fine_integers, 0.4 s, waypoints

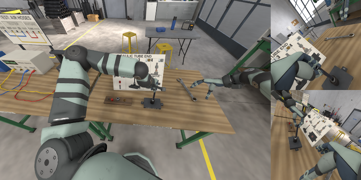R 593 -162 201, -34 24 -91, 57 82 0, 81, tips 13 -10 103, 18 89 104, 3 89 105, -11 90 102. L 524 82 170, 7 -23 -97, -99 -9 -5, 4, tips 12 -29 105, 18 -48 105, 3 -45 105, -11 -42 102. Base. Head 25 49. Camera 125 34 613, 59 28 -76, 43 -90 0
59318,-16231,20085,-8123,-26002,-1822,8060,1254,-1028,10332,1774,8900,10427,332,8949,10526,-1054,8991,10217,52409,8212,17015,22084,-20374,3129,446,1232,-2949,10481,1783,-4820,10546,321,-4491,10460,-1055,-4167,10211,0,0,0,4422,8588

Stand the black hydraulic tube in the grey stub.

59377,-16313,20039,-8128,-25999,-1810,8060,1252,-1024,10332,1776,8897,10428,330,8946,10527,-1056,8988,10219,52638,8020,15645,22080,-20303,2455,0,1432,-3649,10281,1772,-4233,10363,338,-4341,10390,-1056,-4161,10212,0,9,1,4418,8588
